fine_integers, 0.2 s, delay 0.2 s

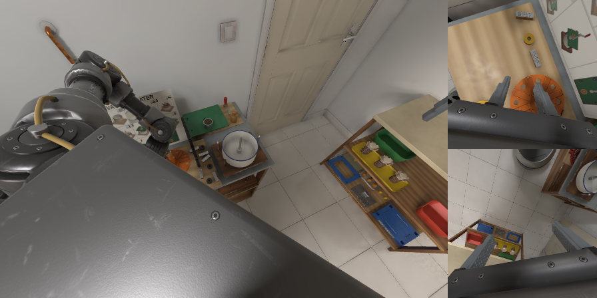R 577 -290 537, 0 0 -100, 0 100 0, 110. L 209 492 117, -15 39 -91, 94 35 0, 46. Base. Head 32 59. Camera 108 36 814, 43 27 -86, 53 -85 0
57715,-29039,53656,1,-31406,-9,11000,20901,49217,11717,-15786,-22707,-3392,4603,0,0,0,5595,10332

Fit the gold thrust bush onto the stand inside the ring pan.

57672,-29021,53667,1,-31415,1,11000,17125,59461,9984,-17235,-20682,-4711,4603,8,3,-2,5580,10329
